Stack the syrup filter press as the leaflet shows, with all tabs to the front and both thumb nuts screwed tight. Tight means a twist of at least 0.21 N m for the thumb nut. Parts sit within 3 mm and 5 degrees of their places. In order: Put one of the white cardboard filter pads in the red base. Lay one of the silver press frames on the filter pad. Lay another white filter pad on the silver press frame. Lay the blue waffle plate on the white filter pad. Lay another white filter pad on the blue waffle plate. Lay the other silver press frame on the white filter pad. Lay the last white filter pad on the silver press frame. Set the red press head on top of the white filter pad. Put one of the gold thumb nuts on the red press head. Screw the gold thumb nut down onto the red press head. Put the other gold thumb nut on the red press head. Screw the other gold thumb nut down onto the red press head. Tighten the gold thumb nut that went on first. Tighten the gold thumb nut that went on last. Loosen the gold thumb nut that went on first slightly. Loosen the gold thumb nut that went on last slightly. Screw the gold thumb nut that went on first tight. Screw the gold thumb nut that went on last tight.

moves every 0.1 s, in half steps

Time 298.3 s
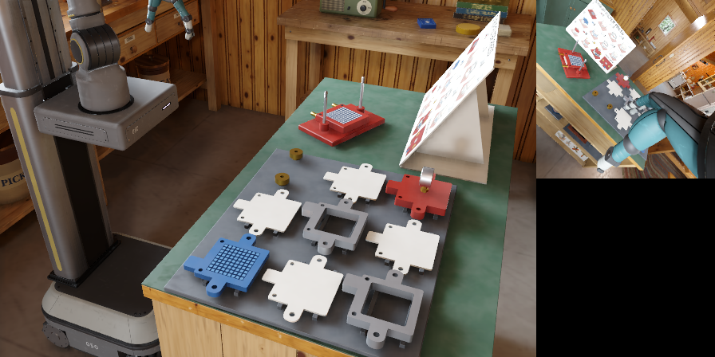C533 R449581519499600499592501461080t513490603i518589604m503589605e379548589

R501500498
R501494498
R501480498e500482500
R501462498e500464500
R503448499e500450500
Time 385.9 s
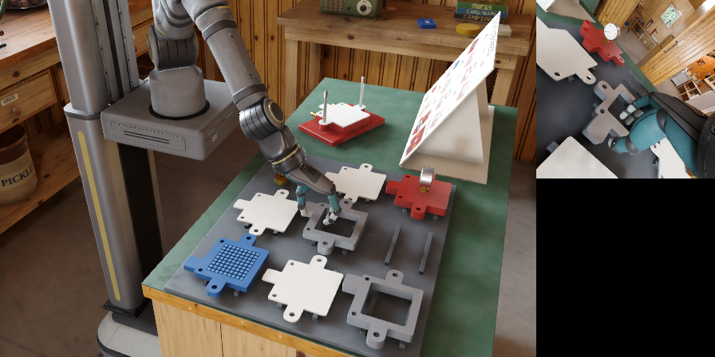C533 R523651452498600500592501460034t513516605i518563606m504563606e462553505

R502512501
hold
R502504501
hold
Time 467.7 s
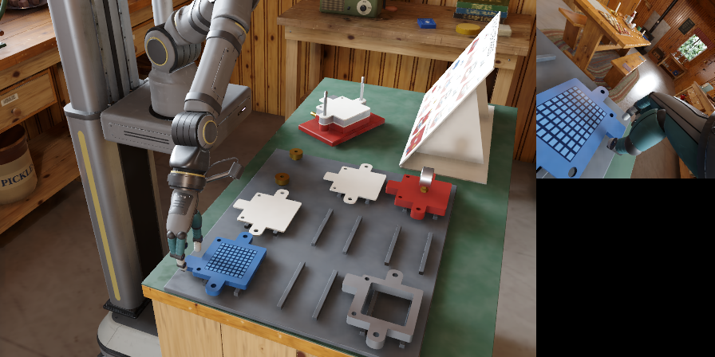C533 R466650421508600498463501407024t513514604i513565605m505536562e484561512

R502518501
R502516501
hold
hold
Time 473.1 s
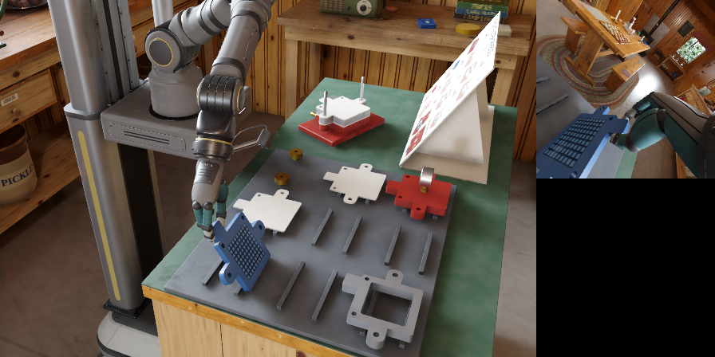C533 R479631416507600498463501407013t513521604i513556605m505538552e491564519

R537480486
R537482486
R532480488
R526478492
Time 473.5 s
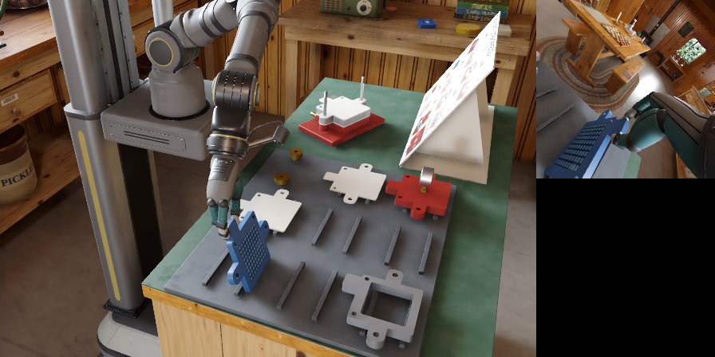C533 R485628414507600498463501407013t513521604i513556605m505538552e493567518

R516474494
R508474497
R503474499
R503472499
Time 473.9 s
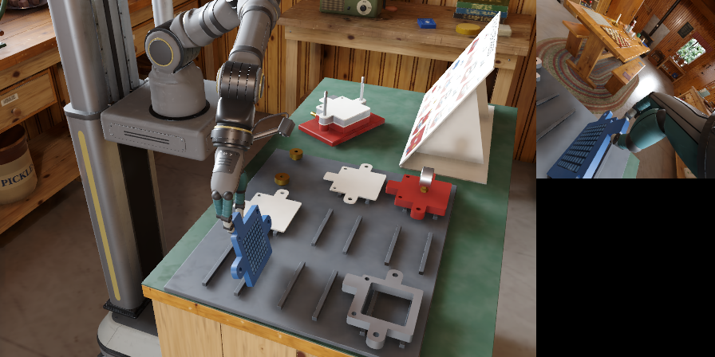C533 R486624413507600498463501407013t513521604i513556605m505538552e492566518

R503474499
R503478499
hold
hold
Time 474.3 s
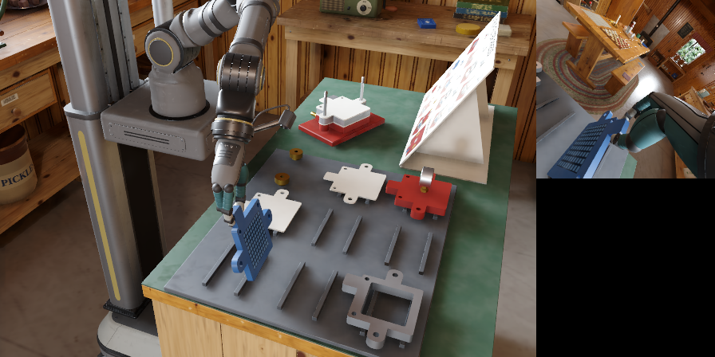C533 R487621413507600498463501407013t513521604i513556605m505538552e492566518

hold
hold
R505494504
R509492510e508502512
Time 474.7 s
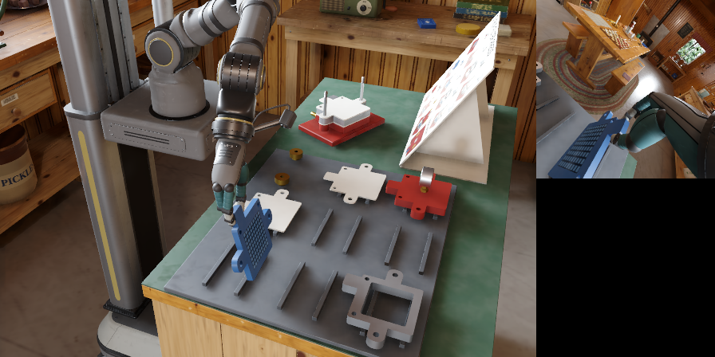C533 R487621413507600498463501407013t513521604i513556605m505538552e492565519

R513486519
R517484525
R522478534
R525474542t504523493i503479493
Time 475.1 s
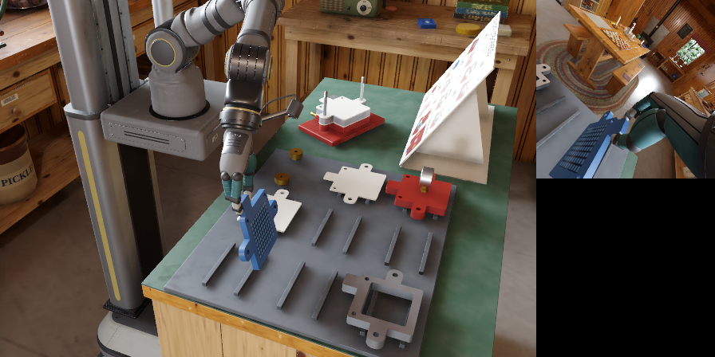C533 R490618418507600498463501407013t513521604i513556605m505538552e494565523

R528472551
R528472560500502500500
R530478572501506498500
R531484584503510499500
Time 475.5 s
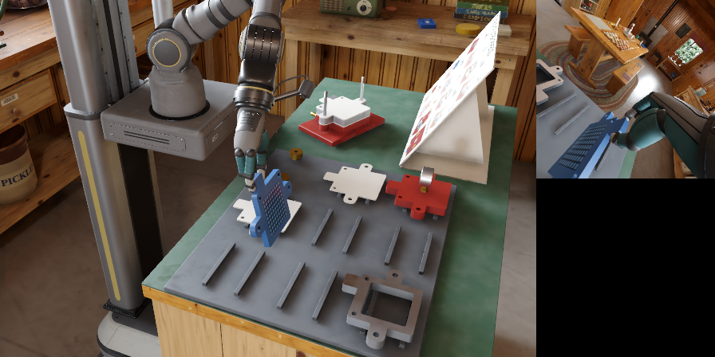C533 R495614429508600498462501408013t514522605i513556605m505538552e496562533

R531490588503514499500
R530492592502514501500t501522492e519514585
R529494593502516501500
R528494600503516499500
